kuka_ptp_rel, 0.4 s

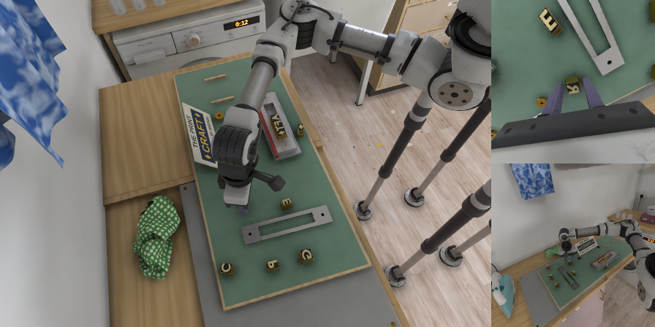R joints 49 95 -90 106 -85 89 -100, 728 33 911, -1 0 -100, 40 92 0, 38. Torso joints 629. Base. Camera 760 387 1624, -7 -53 -84, -96 26 -8

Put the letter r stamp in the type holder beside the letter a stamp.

PTP_REL {A1 -0.17, A2 -0.19, A3 -0.28, A4 -0.34, A5 -0.23, A6 -0.19, A7 -0.21}
GRIP(33.7)
